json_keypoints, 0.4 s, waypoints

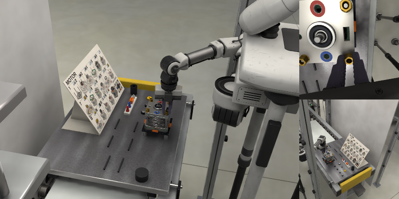R 494 -119 157, 0 0 -100, -97 -25 0, 14. Base. Camera 281 991 965, 21 -80 -56, -96 -28 3
{"arm": {"points": [493.7, -119.1, 277.0, 510.5, -115.1, 157.0, 477.4, -123.8, 157.0]}, "base": [0.0, 0.0, 0.000]}

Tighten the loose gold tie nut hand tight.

{"arm": {"points": [492.9, -119.6, 277.9, 501.8, -124.8, 157.9, 484.1, -115.1, 157.9]}}
